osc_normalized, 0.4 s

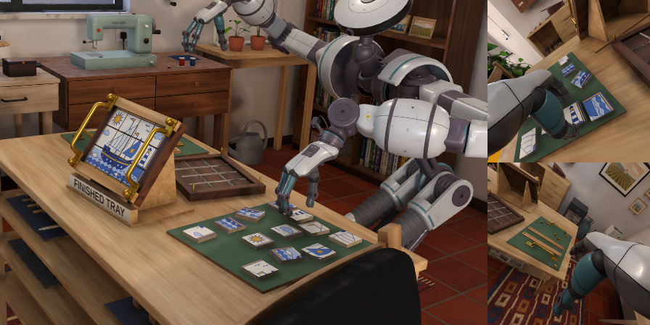R 559 -430 294, 0 0 -100, 98 21 0, 119, tips 21 -14 152, 30 130 154, 6 130 155. L 586 434 47, 0 0 -100, -95 -31 0, 68, tips 21 -14 154, 30 -102 155, 6 -102 155. Base. Camera 1341 1846 693, -37 -87 -32, -93 36 8

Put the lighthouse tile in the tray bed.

[0.000, 0.000, 0.000, 0.000, 0.000, 0.000, -1.00, 0.000, 0.000, 0.000, 0.000, 0.000, 0.000, 0.000, 0.000, 0.000, -0.001, 0.001, -0.078, 0.000, 0.000, 0.000, -0.21, 0.000, 0.000, 0.000, 0.000, 0.000, 0.000, 0.000, 0.000, 0.000, 0.000, 0.000, 0.000]
